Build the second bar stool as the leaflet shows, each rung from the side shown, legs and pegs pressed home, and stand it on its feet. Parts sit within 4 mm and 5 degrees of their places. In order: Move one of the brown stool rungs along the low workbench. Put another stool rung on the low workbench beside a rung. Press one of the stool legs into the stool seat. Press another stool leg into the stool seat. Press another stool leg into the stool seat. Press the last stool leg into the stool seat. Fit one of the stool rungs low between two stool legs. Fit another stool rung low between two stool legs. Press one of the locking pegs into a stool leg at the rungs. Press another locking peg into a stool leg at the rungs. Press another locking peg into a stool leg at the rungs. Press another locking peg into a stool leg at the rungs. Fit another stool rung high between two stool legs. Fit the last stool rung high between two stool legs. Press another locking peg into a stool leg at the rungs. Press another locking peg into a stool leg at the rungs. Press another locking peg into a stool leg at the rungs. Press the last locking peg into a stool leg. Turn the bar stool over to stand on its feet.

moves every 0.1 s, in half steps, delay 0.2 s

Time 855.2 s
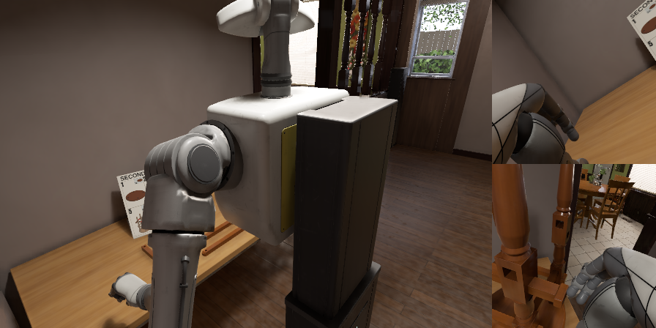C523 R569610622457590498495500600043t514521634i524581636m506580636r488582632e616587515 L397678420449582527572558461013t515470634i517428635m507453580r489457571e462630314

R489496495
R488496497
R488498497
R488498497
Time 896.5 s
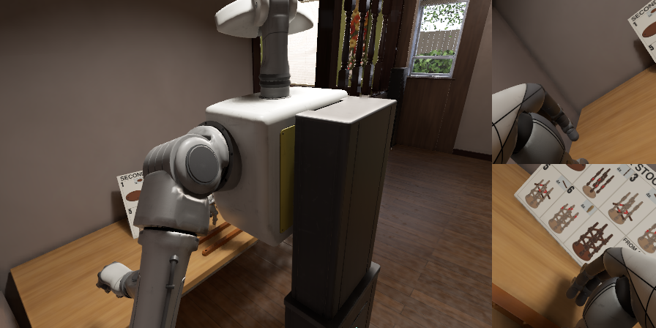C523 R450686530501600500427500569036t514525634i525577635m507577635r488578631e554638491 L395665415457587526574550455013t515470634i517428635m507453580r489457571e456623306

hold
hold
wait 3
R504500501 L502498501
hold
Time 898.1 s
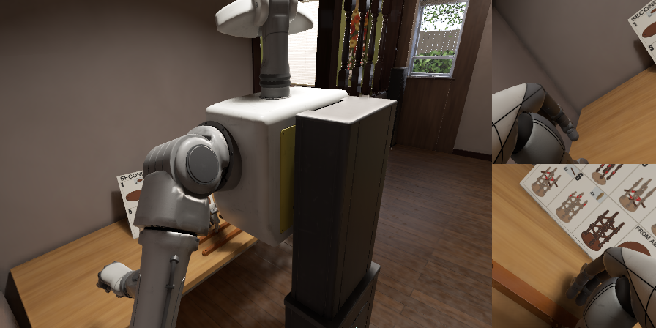C523 R452697529500600500427500568036t514525634i525577635m507577635r488578631e555640488 L395665415457587526574550455013t515470634i517428635m507453580r489457571e456623306

R502508501
R502504499
hold
hold
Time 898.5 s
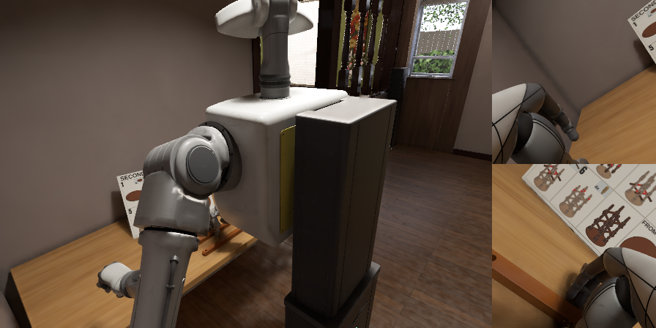C523 R452699529500600500427500568036t514525634i525577635m507577635r488578631e555640488 L395665415457587526574550455013t515470634i517428635m507453580r489457571e456623306

Rt500503500i500498500m500497500r500497500
Rt501504500i500497500m500495500r500496500
Rt501504500r500496500
Rt501504500i500497500m500495500r500496500
Ri500497500m500495500r500496500
Rt500503500i500497500m500495500r500496500
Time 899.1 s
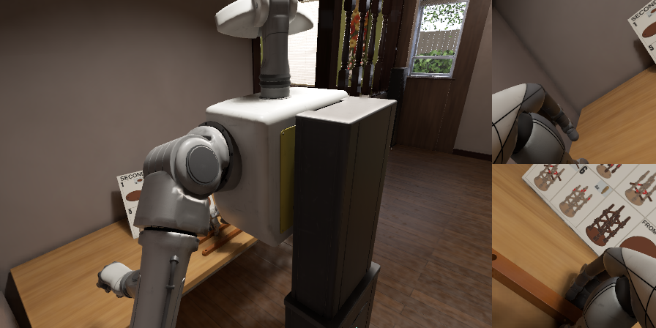C523 R452700529500600500427500568029t515528634i525574635m507572635r488574631e555640488 L395665415457587526574550455013t515470634i517428635m507453580r489457571e456623306

Rt500503500i500497500m500495500r500496500
Ri500497500m500495500r500496500
Rt500503500i500497500m500495500r500496500
Rt500498500i500497500m500500499r500496500
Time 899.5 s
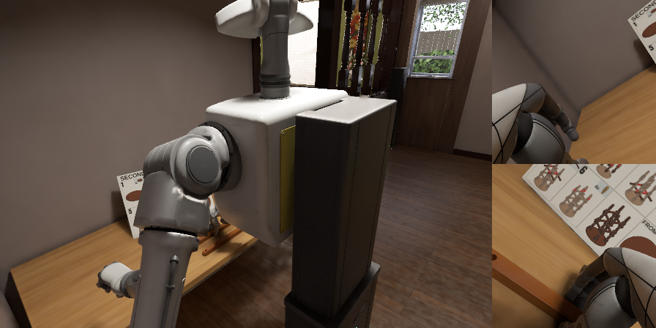C523 R452700529500600500427500568021t515531634i525571635m507566635r488569631e555640488 L395665415457587526574550455013t515470634i517428635m507453580r489457571e456623306

Ri500497500m500501499r500496500
Ri500497500r500496500
Ri500496500r500498500
Rr500501500
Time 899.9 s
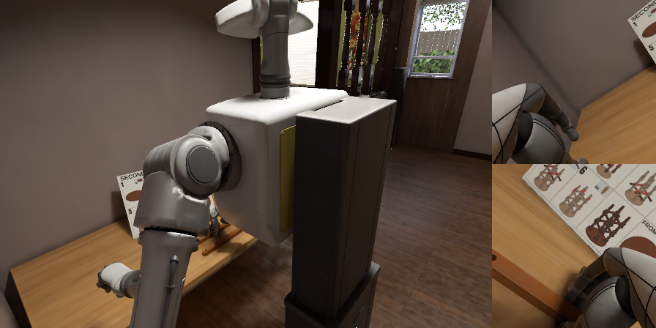C523 R452699529500600500427499568021t515530634i525566635m507566635r488564631e555640488 L395665415457587526574550455013t515470634i517428635m507453580r489457571e456623306

Ri500496500
Ri500496500
Rt501506499i500498499m500499500r500499500
Rt502518495i499493497m499496498r500498499
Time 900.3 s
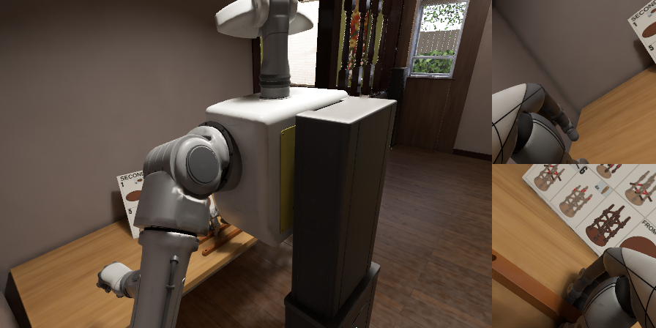C523 R452699529500600500427499568020t515529634i525563635m507566635r488565631e555640488 L395665415457587526574550455013t515470634i517428635m507453580r489457571e456623306

Rt503529491i498488495m499493498r500497499
Rt503529490i497485494m499493497r500496499
Rt503527490i497483493
Rt502527490m500492497r500495498
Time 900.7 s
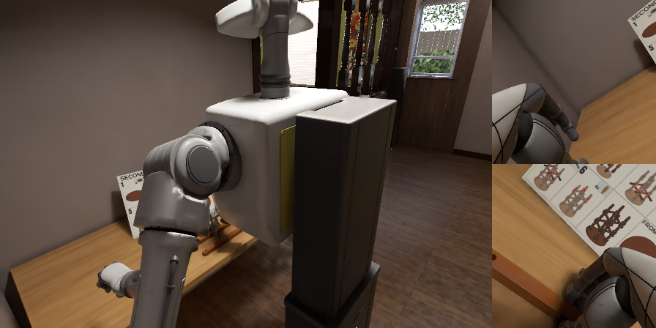C523 R452700529500600500427500568015t516533634i525564635m506564634r488564631e555640488 L395665415457587526574550455013t515470634i517428635m507453580r489457571e456623306

Rt502527490i498482493
R502494501t502527490
R502486501t502527489m500493497
R502474501t502528489
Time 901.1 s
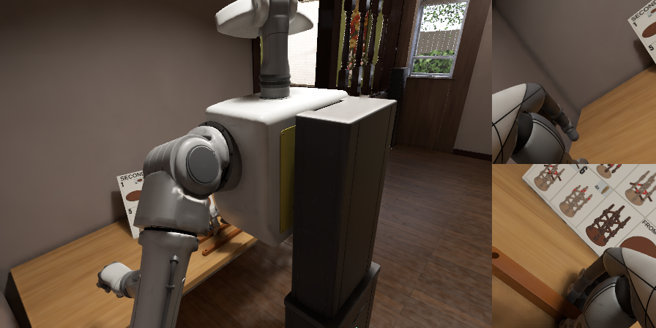C523 R452699529500600500427500568014t516533634i525563635m506564634r488563631e555640488 L395665415457587526574550455013t515470634i517428635m507453580r489457571e456623306

R501466498t502528489
R502462499t502527490
R502460501t502527490
R508456500t502528490r501497499
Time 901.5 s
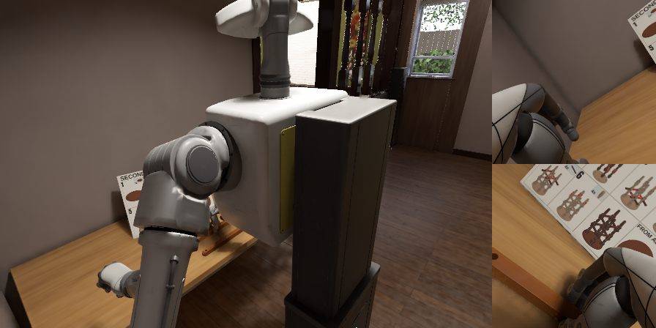C523 R452694529499600500427499568014t516533634i525563635m506564634r488563631e556639489 L395665415457587526574550455013t515470634i517428635m507453580r489457571e456623306

R521452498500502500500t502528489
R544454491500506500500t501528490
R567464483498512499500t501527490
R583474477498514499500t501527490
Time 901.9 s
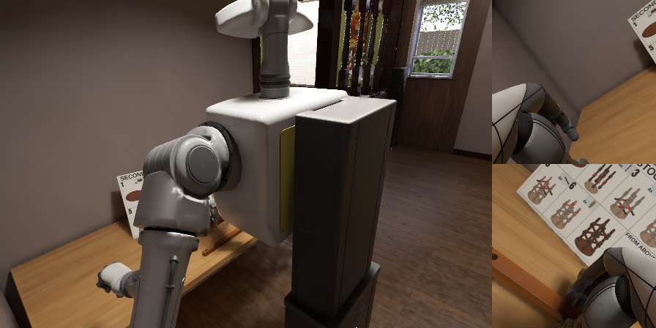C523 R456684529499600501428499569014t516533634i525563635m506564634r489564631e560639489 L395665415457587526574550455013t515470634i517428635m507453580r489457571e456623306

R587478476501514498500t501527490e573496468
R587480476501514498500t501528490
R588480483501514498500t501528490 L502498501
R585482484498514499500t501527490
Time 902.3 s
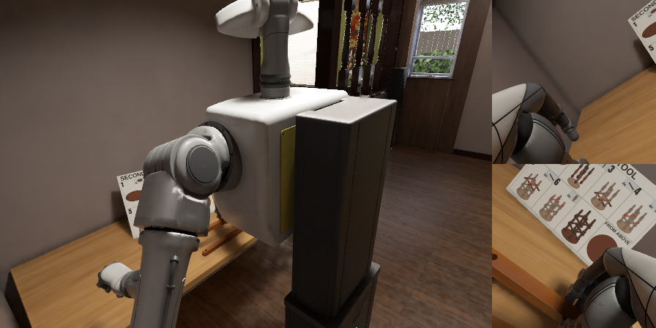C523 R473679524499600500435499576014t516533634i525563635m506564634r489564631e575638482 L395665415457587526574550455013t515470634i517428635m507453580r489457571e456623306

R585482486499514498500t501528489
R579484484501514498500t501528489
R571486484501512498500t501528489
R556488486500508500500t501527489e544486477
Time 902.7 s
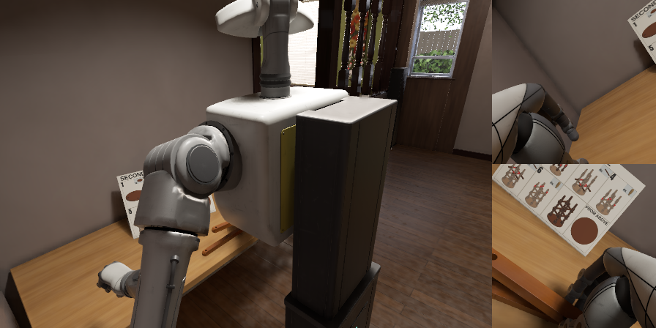C523 R488676521500600500442500582014t516533634i525563635m506564634r489564631e588636474 L395664415457587526574550455013t515470634i517428635m507453580r489457571e456623306

R542490491500506500500t501527490e533488486
R526494495t501527490e519492491
R511498497501502498500t501527490e505496495
Rt501527490
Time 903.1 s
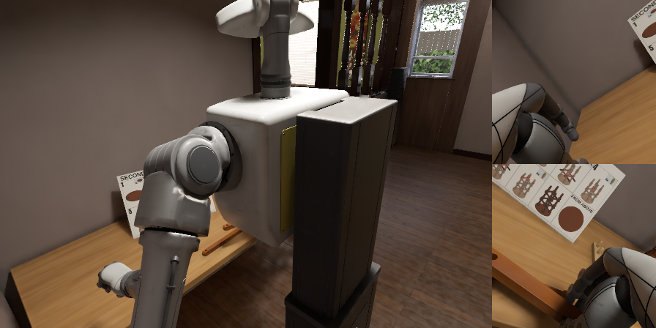C523 R499673519499600500447500585014t516533634i525563635m506564634r489564631e596634470 L395664415457587526574550455013t515470634i517428635m507453580r489457571e456623306

Rt501527490
Rt500527490
Rt500527490
Rt500527490
